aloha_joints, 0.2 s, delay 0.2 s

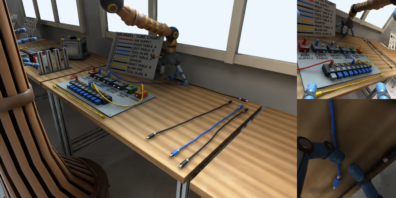R joints -25 44 65 39 -43 -68 -5, 761 -194 25, 0 0 -100, 99 -14 0, 16, tips 0 -18 163, 146 0 158, 0 18 163, -146 0 158. L joints 13 -56 33 98 126 -90 33, 123 297 244, 84 -55 1, -19 -26 95, 195, tips 0 110 179, 110 0 179, 0 -109 179, -109 0 179. Torso joints 622. Camera -220 -1006 505, 63 64 -44, 72 -70 0
[0.228, -0.974, 0.576, 1.708, 2.198, -1.568, 0.585, 1.00, 0.000, 0.110, 0.179, 0.110, 0.000, 0.179, 0.000, -0.109, 0.179, -0.109, 0.000, 0.179, -0.431, 0.771, 1.127, 0.676, -0.746, -1.186, -0.085, 0.08, 0.000, -0.018, 0.163, 0.146, 0.000, 0.158, 0.000, 0.018, 0.163, -0.146, 0.000, 0.158, 0.622]

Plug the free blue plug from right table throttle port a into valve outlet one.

[0.228, -0.974, 0.576, 1.708, 2.198, -1.568, 0.585, 1.00, 0.000, 0.110, 0.179, 0.110, 0.000, 0.179, 0.000, -0.110, 0.179, -0.110, 0.000, 0.179, -0.496, 0.731, 1.150, 0.781, -0.704, -1.225, -0.118, 0.08, 0.000, -0.018, 0.162, 0.146, 0.000, 0.158, 0.000, 0.018, 0.163, -0.146, 0.000, 0.158, 0.622]
